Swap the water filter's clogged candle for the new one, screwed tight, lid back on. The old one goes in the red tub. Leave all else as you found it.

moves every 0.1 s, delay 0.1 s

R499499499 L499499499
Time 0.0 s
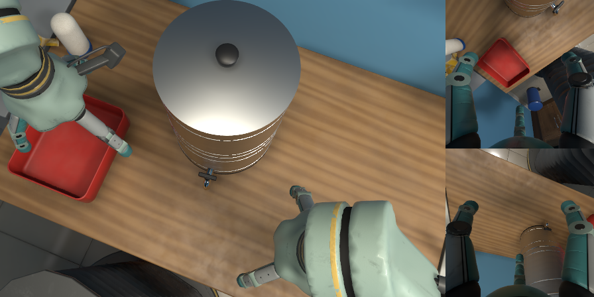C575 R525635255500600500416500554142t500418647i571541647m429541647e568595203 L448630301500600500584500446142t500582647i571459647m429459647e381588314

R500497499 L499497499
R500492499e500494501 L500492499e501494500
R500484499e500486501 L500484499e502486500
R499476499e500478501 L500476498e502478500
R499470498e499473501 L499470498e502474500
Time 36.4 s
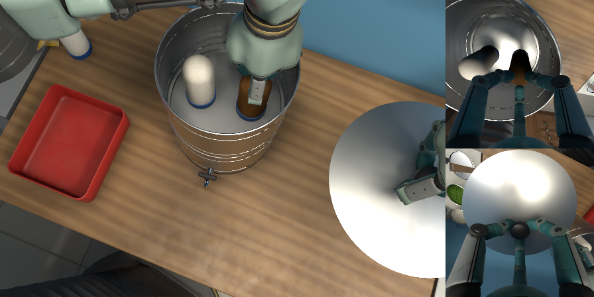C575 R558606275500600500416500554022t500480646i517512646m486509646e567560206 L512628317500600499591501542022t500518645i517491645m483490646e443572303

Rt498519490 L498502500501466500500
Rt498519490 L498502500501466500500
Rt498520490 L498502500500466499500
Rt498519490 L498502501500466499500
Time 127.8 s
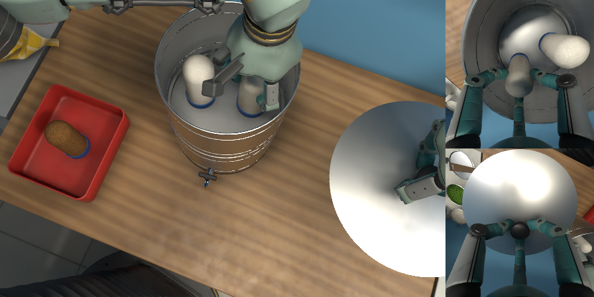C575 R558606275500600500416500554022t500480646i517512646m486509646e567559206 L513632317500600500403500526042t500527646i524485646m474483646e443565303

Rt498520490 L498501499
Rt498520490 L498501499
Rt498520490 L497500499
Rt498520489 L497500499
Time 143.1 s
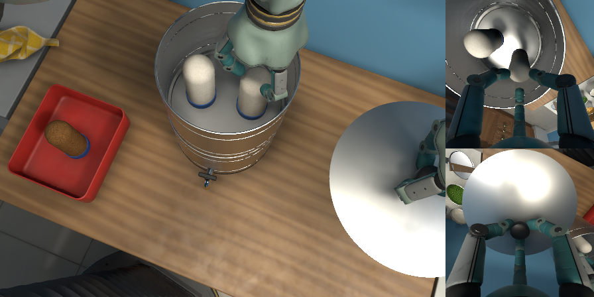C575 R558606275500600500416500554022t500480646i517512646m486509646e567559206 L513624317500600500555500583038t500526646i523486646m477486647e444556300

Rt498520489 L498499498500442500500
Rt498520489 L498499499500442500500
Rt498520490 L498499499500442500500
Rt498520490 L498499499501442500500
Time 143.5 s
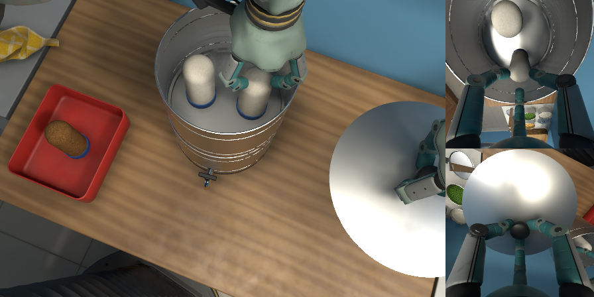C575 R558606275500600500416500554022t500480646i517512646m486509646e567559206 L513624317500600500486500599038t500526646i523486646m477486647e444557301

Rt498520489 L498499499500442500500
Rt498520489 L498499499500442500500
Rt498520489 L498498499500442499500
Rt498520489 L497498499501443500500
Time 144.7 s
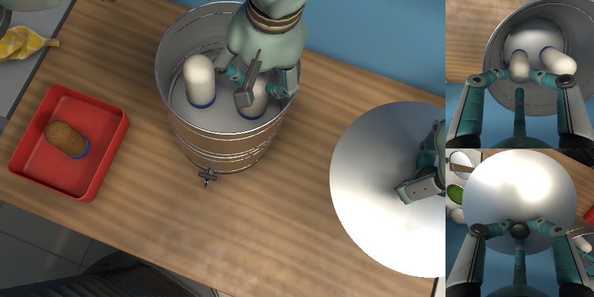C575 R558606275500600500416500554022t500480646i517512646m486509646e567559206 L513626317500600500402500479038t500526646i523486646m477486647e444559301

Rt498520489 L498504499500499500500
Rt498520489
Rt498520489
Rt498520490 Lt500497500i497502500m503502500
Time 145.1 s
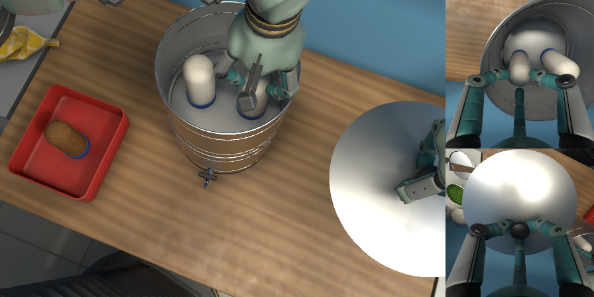C575 R558606275500600500416500554022t500480646i517512646m486509646e567559206 L513628317500600500403500477038t500526646i523486646m477486647e444561301

Rt498520490 L498499498m504503500
Rt498520489 Lt500496500i497502500
Rt498520489 Lt500496500i496502500m504503500
Rt498520489 Lm501500500
Rt498520489 Lt500502501i496502501
Rt498520490 L498499499t500498499i497502499m505503498
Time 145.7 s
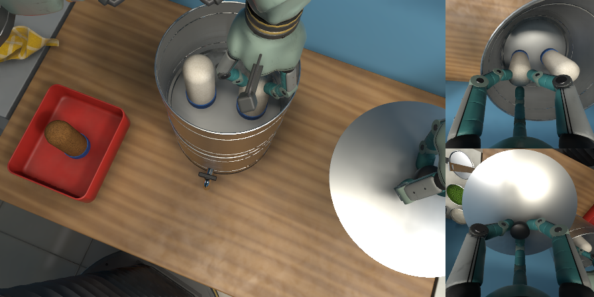C575 R558606275500600500416500554022t500480646i517512646m486509646e567559206 L513628317500600500403500477030t500523647i519488647m479488647e444561301

Rt498520490 Lt500495498i494504497m509505496
Rt498520489
Rt498520489 Lt500494498i493504497
Rt498520489
Rt498520489
Rt498520490
Rt498520490
Rt498520489 L497500499500501500500
Rt498520489 L497500499500505500500
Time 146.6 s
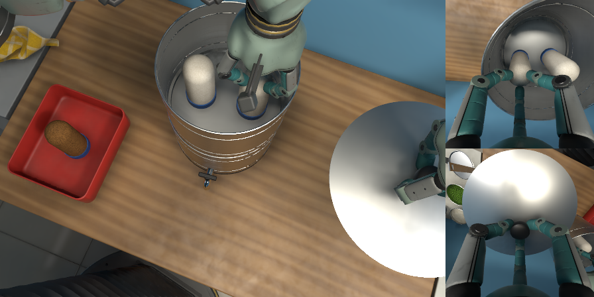C575 R558606275500600500416500554022t500480646i517512646m486509646e567559206 L513628317500600500403500477028t500521646i519489646m481489646e444561301

Rt498520489 L497501499500510500500
Rt498520489 L498501499500518500500
Rt498520490 L498501499500525500500
Rt498520490 L498501499500533500500
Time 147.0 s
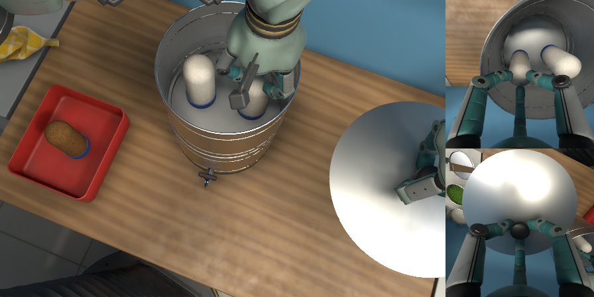C575 R558606275500600500416500554022t500480646i517512646m486509646e567559206 L513628317500600500400500492027t500521646i518488646m480490646e444561301

Rt498520489 L497501499500538500500
Rt498520489 L497501500500540500500
Rt498520489 L498501500500541500500
Rt498520489 L498501500500541500500
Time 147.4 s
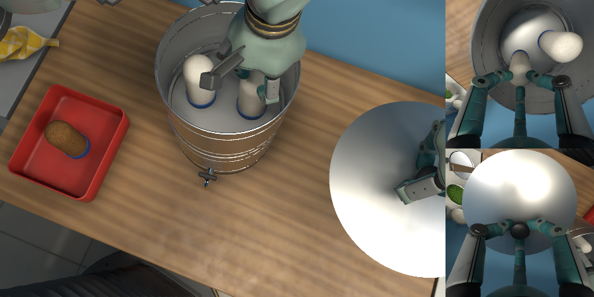C575 R558606275500600500416500554022t500480646i517512646m486509646e567559206 L513628317500600500407500536027t500521646i517488646m480490646e444560301

Rt498520490 L498501500500541500500
Rt498520490 L498501500500541500500
Rt498520489 L498501500501541500500
Rt498520489 L498501500501541500500
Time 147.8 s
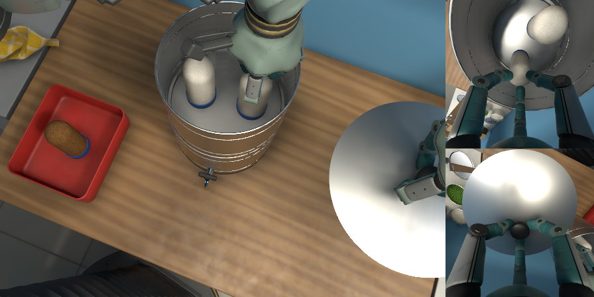C575 R558606275500600500416500554022t500480646i517512646m486509646e567559206 L513628317500600500441500580026t500521646i518488646m481491646e444560301

Rt498520489 L498501500500541500500
Rt498520489 L498501500500541500500
Rt498520490 L498501500500542500500
Rt498520490 L498501500500542500500
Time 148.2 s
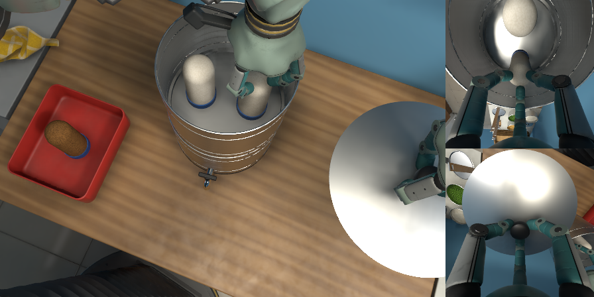C575 R558606275500600500416500554022t500480646i517512646m486509646e567559206 L513628317500600500487500599026t500521646i518488646m481491646e444559301

Rt498520489 L498501500500541500500
Rt498520489 L498501500500541499500
Rt498520489 L498500500501541499500
Rt498520489 L498500500500541499500
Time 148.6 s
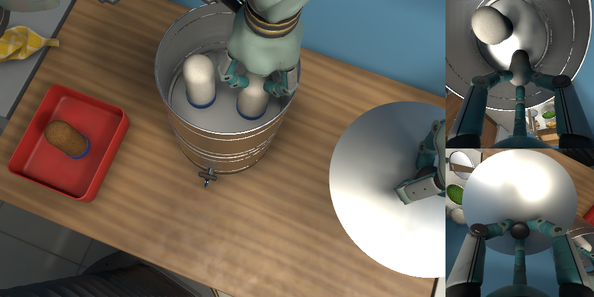C575 R558606275500600500416500554022t500480646i517512646m486509646e567559206 L513628317500600500536500593026t500521646i518488646m481491646e444559301

Rt498520490 L499501499500541500500
Rt498520490 L499501499500541500500
Rt498520489 L499501499501541500500
Rt498520489 L498501499500541500500
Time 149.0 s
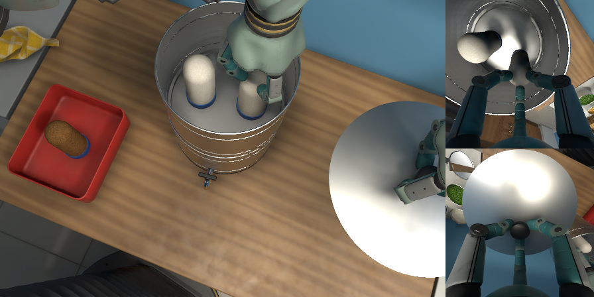C575 R558606275500600500416500554022t500480646i517512646m486509646e567559206 L513628317500600499572500569025t500520646i518488647m482491646e444558300

Rt498520489 L498500499500542500500
Rt498520489 L499501499500542499500
Rt498520489 L499501499500541499500
Rt498520490 L498501499500541499500
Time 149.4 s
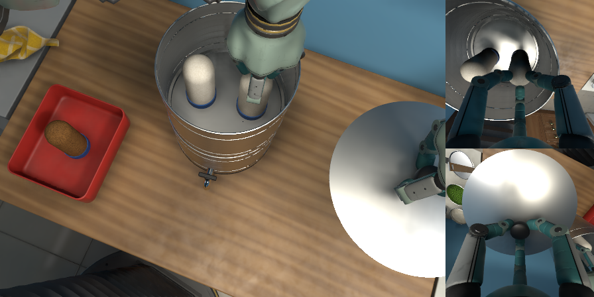C575 R558606275500600500416500554022t500480646i517512646m486509646e567559206 L513628317500600500597500525025t500520645i518488647m482490646e445558300

Rt498520490 L498501499500541500500
Rt498520489 L499501499500541500500
Rt498520489 L499500499500541500500
Rt498520489 L499501499500541500500
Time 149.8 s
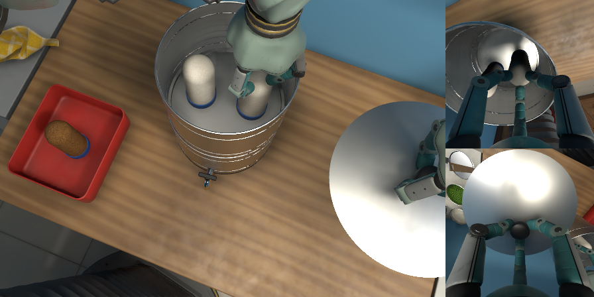C575 R558606275500600500416500554022t500480646i517512646m486509646e567559206 L513628317500600500597500476025t500519645i518488647m482490646e445558300

Rt498520489 L498501499500542500500
Rt498520490 L498501499500542500500
Rt498520490 L499501499500541500500
Rt498520489 L499501499499541500500
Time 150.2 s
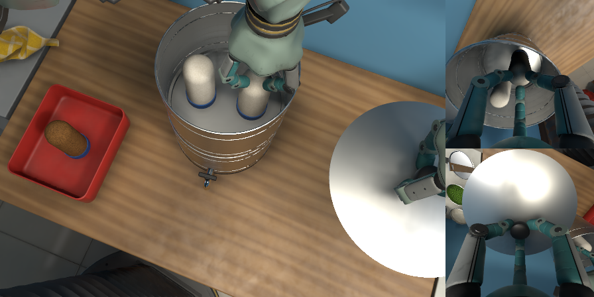C575 R558606275500600500416500554022t500480646i517512646m486509646e567559206 L513628317499600500573501431025t500519645i518488646m482490646e445557300

Rt498520489 L498501499499541500500
Rt498520489 L498501498500541499500
Rt498520489 L498501498500541499500
Rt498520489 L498501498500541500500
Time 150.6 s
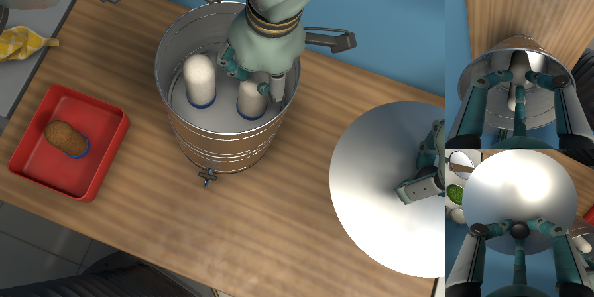C575 R558606275500600500416500554022t500480646i517512646m486509646e567559206 L513628317500600500531500405025t500519645i517488646m482491646e445557300

Rt498520490 L498501498499541500500
Rt498520490 L498501498500538500500
Rt498520489 L498500498500534500500
Rt498520489 L498501498500526500500
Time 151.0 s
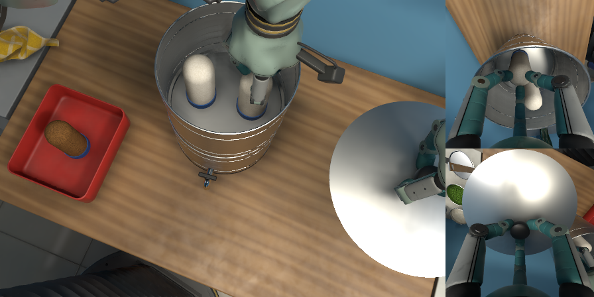C575 R558606275500600500416500554022t500480646i517512646m486509646e567559206 L513628317500600500483500401025t500519645i517488646m482491646e445557300

Rt498520489 L498501498499519500500
Rt498520489 L498501498499511500500
Rt498520490
Rt498520490 L498501498500502500500
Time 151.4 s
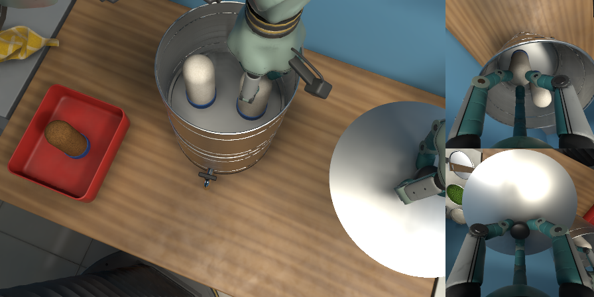C575 R558606275500600500416500554022t500480646i517512646m486509646e567559206 L513628317500600500462500407025t500519645i517488646m482491646e445557300

Rt498520489
Rt498520489
Rt498520489 L498500498
Rt498520489 L498497498t500500499i497503498m504501499
Rt498520489 L498493497500499500500t500504500i502500499m499498500
Rt498520490 L498489498500495500500t500507501i506498500m495496501
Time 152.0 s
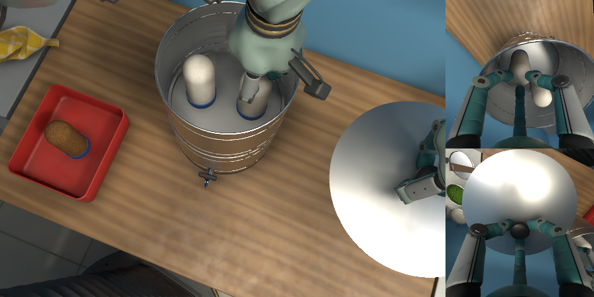C575 R558606275500600500416500554022t500480646i517512646m486509646e567559206 L513627317499600500462500408023t500520645i516490645m483490645e445556300

Rt498520490 L498487498500489500500t500507502m493496501
Rt498520489 L498490499500484500500
Rt498520489 L498495500500480500500
Rt498520489 L497498500500472500500
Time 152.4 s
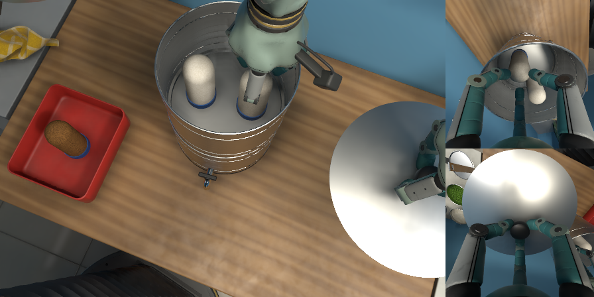C575 R558606275500600500416500554022t500480646i517512646m486509646e567559206 L513624317499600500475500403037t500526647i522487646m477487646e445555299

Rt498520489 L497499500500463500500
Rt498520489 L497498499500454499500
Rt498520490 L498498499500447499500
Rt498520490 L498498498500443500500
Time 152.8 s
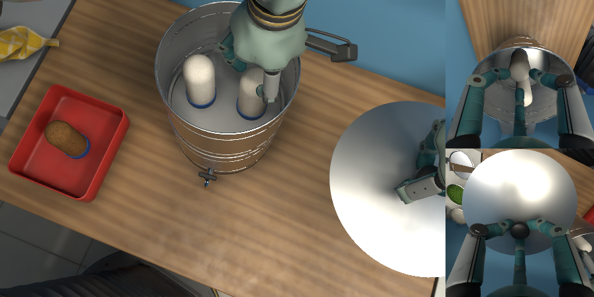C575 R558606275500600500416500554022t500480646i517512646m486509646e567559206 L513624317500600500522500402038t500527647i523487646m477486646e445555299

Rt498520489 L498499499500442500500
Rt498520489 L498499499500442500500
Rt498520489 L498499499500442500500
Rt498520489 L497499499500442500500
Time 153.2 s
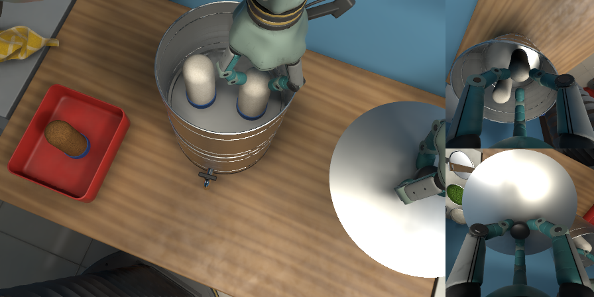C575 R558606275500600500416500554022t500480646i517512646m486509646e567559206 L513624317500600499581500441038t500527647i523487646m477486646e445555299

Rt498520490 L497499499500442500500
Rt498520490 L497499499500442500500
Rt498520489 L498498499500442500500
Rt498520489 L498498499500442500500
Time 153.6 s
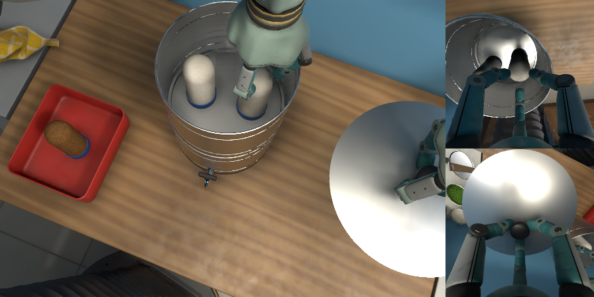C575 R558606275500600500416500554022t500480646i517512646m486509646e567559206 L513624317500600499600500509038t500527647i523487646m477486646e444555300

Rt498520489i474485483 L498499499501442500500
Rt498520489 L498499499501442500500
Rt498520489 L498499499500442500500
Rt498520489 L497498499500442500500
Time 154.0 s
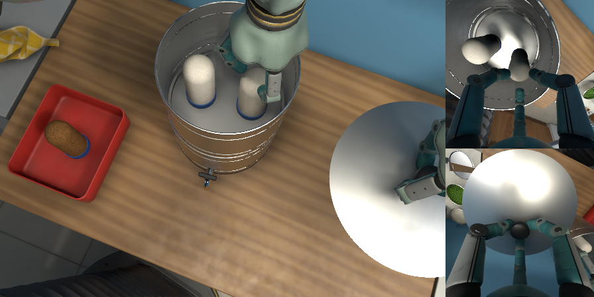C575 R558606275500600500416500554022t500480646i517512646m486509646e567559206 L513624317500600500569500572038t500527647i523487646m476486646e444555300

Rt498520489 L497499499500442500500
Rt498520489 L497499499500442500500
Rt498520489 L498499499500442500500
Rt498520489 L498499499500442500500
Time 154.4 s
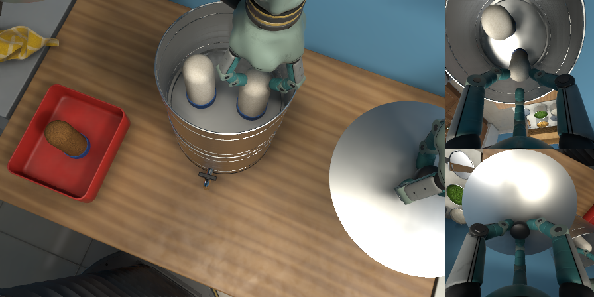C575 R558606275500600500416500554022t500480646i517512646m486509646e567559206 L513624317500600500504500600038t500527647i523487646m476486646e444556300

Rt498520489 L498499498500442500500
Rt498520489 L498498498500442500500
Rt498520489 L497498499500442500500
Rt498520489 L498498499500442500500
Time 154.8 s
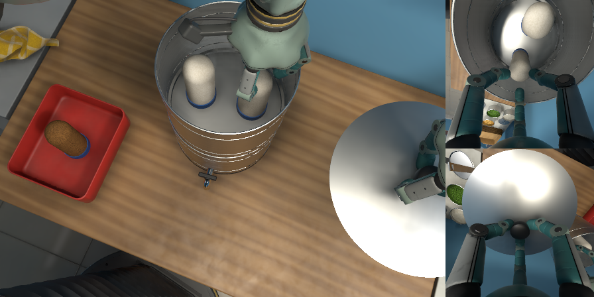C575 R558606275500600500416500554022t500480646i517512646m486509646e567559206 L513624317500600500431500572038t500527647i523487646m476486646e444556300

Rt498520489 L498499499500442500500
Rt498520489 L498499499500447500500
Rt498520489 L497499499501453500500
Rt498520489 L497499499501463500500
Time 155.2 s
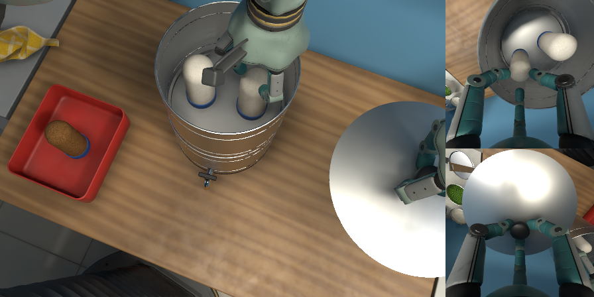C575 R558606275500600500416500554022t500480646i517512646m486509646e567559206 L513624317500600500402500520038t500527647i523487646m476486646e444557300

Rt498520489 L497500499500472500500
Rt498520489 L498503499500478500500
Rt498520489 L498508499500482500500
Rt498520489 L498510499500488499500
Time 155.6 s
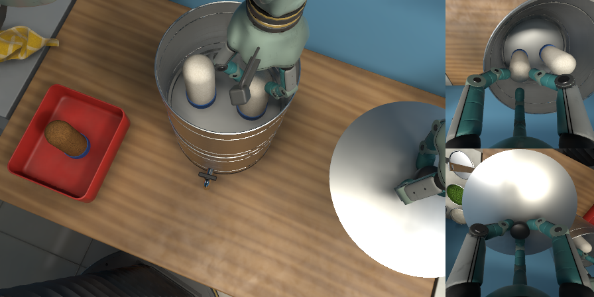C575 R558606275500600500416500554022t500480646i517512646m486509646e567559206 L513625317499600500401499485038t500527647i523487646m476486646e444557300

Rt498520489 L498510499500494499500
Rt498520489
Rt498520489 L498502499
Rt498520489
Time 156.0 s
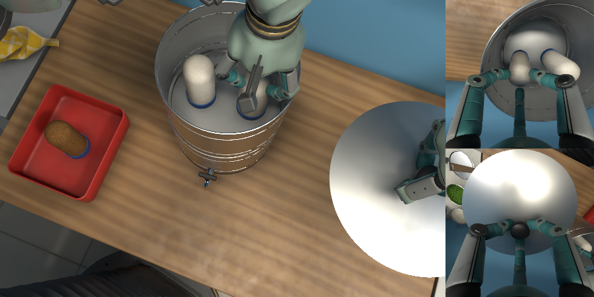C575 R558606275500600500416500554022t500480646i517512646m486509646e567559206 L513628317500600500403500476038t500527647i523487646m477486646e444560301

Rt498520489 Lt500496500i497502500m503502500
Rt498520489 Lt500495500m504502500
Rt498520489 Lt500495500i497502500
Rt498520489 Lt500500499i496502500m504502500
Rt498520489 Lt500501499m499500500
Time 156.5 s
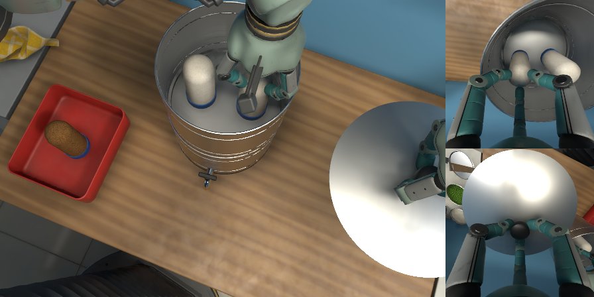C575 R558606275500600500416500554022t500480646i517512646m486509646e567559206 L513629317500600500403500477032t500524647i520488646m479488647e444560301

Rt498520489 L498499499i496502501
Rt498520489 Lt500494499i495503498m506504498
Rt498520489 Lt500492498i494503497m508505497
Rt498520489 Lm508504497
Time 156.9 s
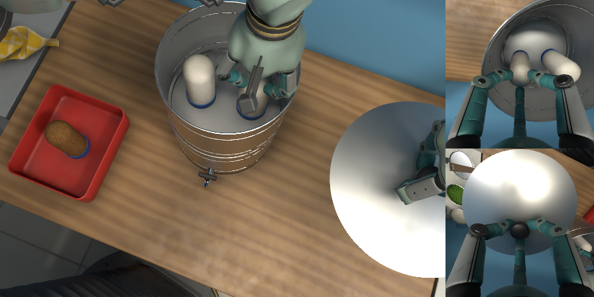C575 R559606275500600500416500554022t500480646i517512646m486509646e567559206 L513628317500600500403500477030t500523646i519489647m479488647e444560301

Rt498520489
Rt498520489 L497500499500501500500
Rt498520489 L498500499500505500500
Rt498520489 L498500499500510500500
Rt498520489 L498501499500518500500
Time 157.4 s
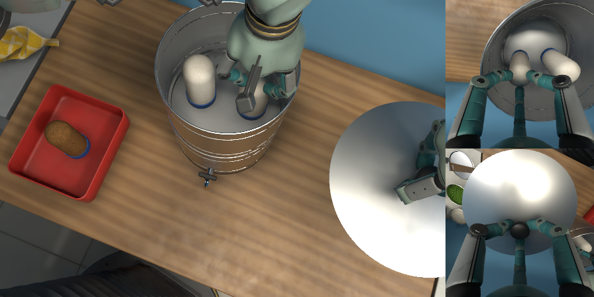C575 R558606275500600500416500554022t500480646i517512646m486509646e567559206 L513628317500600500402500480028t500521646i518489646m480488646e444560301

Rt498520489 L498501499500526500500
Rt498520489 L498501499500533500500
Rt498520489 L498501499500538500500
Rt498520489 L498501499500540500500
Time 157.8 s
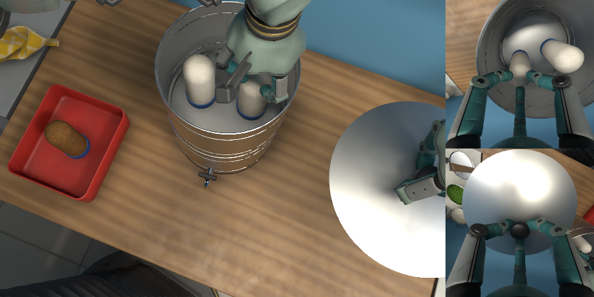C575 R558606275500600500416500554022t500480646i517512646m486509646e567559206 L513628317500600500401500512027t500521646i518488646m480489646e444559301

Rt498520489 L498501499500541500500
Rt498520489 L498501499500541500500
Rt498520489 L498501499500541500500
Rt498520489 L498500499500541500500
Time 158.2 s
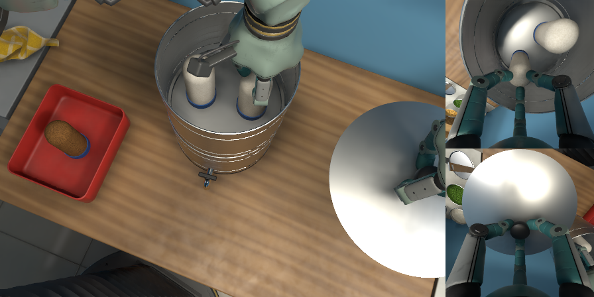C575 R558606275500600500416500554022t500480646i517512646m486509646e567559206 L513628317501600500418500558027t500521646i518489646m480489646e444559301

Rt498520489 L498501499500542500500
Rt498520489 L499501499500542500500
Rt498520489 L499500499500542500500
Rt498520489 L499500499500541500500
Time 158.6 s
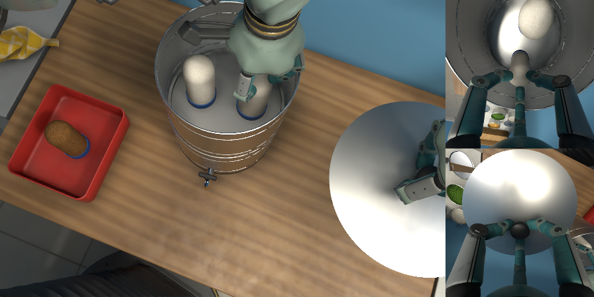C575 R558606275500600500416500554022t500480646i517512646m486509646e567559206 L513628317500600500457500590027t500521646i518489646m480490646e444559301

Rt498520489 L499501499500541500500
Rt498520489 L499501499500541500500
Rt498520489 L498501499500541500500
Rt498520489 L498501499500541500500
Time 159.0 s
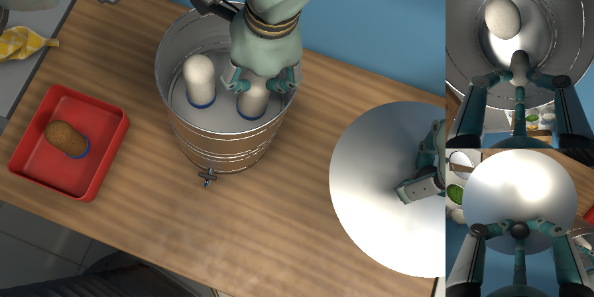C575 R558606275500600500416500554022t500480646i517512646m486509646e567559206 L513628317500600500506500600027t500521646i518489646m481490646e444558300

Rt498520489 L499500498500541499500
Rt498520489 L499501498500542499500
Rt498520489 L499501498500542499500
Rt498520489 L498501498500542500500
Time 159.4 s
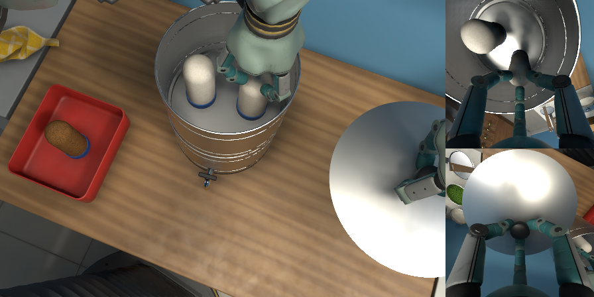C575 R558606275500600500416500554022t500480646i517512646m486509646e567559206 L513628317500600500553500585027t500521646i518488646m481490646e444558301

Rt498520489 L499501498500541500500
Rt498520489 L499500498500541500500
Rt498520489 L499501498500541500500
Rt498520489 L498501498500541500500
